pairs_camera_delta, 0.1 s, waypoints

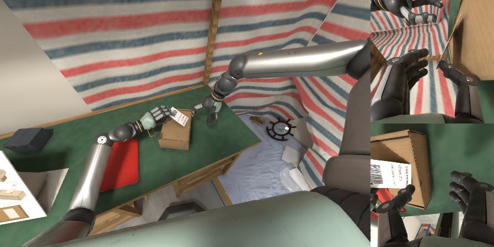R 88 -32 664, -34 57 74, 93 29 20, 69, tips 0 -44 145, 23 42 147, 0 42 147, -23 43 147. L -89 -53 651, 82 -41 40, -13 54 83, 20, tips 0 22 145, 23 -16 147, 0 -16 147, -23 -16 147. Base. Head -10 50. Camera 1352, 0 -64 -77

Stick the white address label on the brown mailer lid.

R: position x=+0 y=+1 z=+0 rotation rx=+0.0 ry=+0.5 rz=-0.4 grip=+1 thumb thumb_x=+0 thumb_y=+0 thumb_z=+0 index index_x=+0 index_y=+1 index_z=+0 middle middle_x=+0 middle_y=+1 middle_z=+0 ring ring_x=+0 ring_y=+0 ring_z=+0 | L: position x=+0 y=+0 z=-1 grip=-1 thumb thumb_x=+0 thumb_y=-1 thumb_z=+1 index index_x=+0 index_y=+1 index_z=+0 middle middle_x=+0 middle_y=+0 middle_z=+0 ring ring_x=+0 ring_y=+0 ring_z=+0 | base forward=+0 left=+0 turn_left=+0.0 | head pan=-0.5 tilt=+0.1
